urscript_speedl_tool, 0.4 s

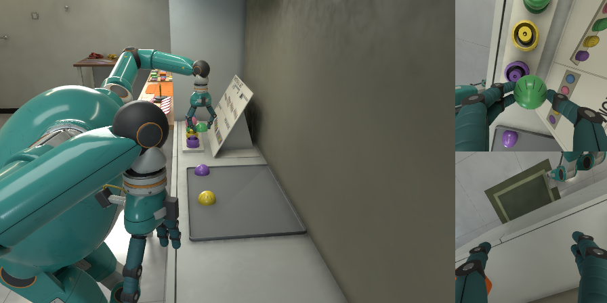R -111 376 416, 0 100 0, 23 0 97, 126, tips 0 -75 146, 12 74 147, -12 74 147. L -101 439 1328, 0 100 0, 94 0 34, 46, tips 0 31 145, 12 -32 146, -12 -32 146. Base. Camera 543, 1 38 92, 100 -2 0

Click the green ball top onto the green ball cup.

speedl(in_tool([0.000, 0.000, 0.000, 0.00, 0.00, 0.00]), a=5) # right
rq_move(0) # right
set_thumb([0.000, 0.000, 0.000]) # right
set_index([0.000, 0.000, 0.000]) # right
set_middle([0.000, 0.000, 0.000]) # right
speedl(in_tool([0.232, 0.008, 0.008, 0.00, 0.00, 0.00]), a=5) # left
rq_move(192) # left
set_thumb([0.000, 0.000, 0.000]) # left
set_index([0.000, 0.000, 0.000]) # left
set_middle([0.000, 0.000, 0.000]) # left
set_base([0.000, 0.000, 0.000])
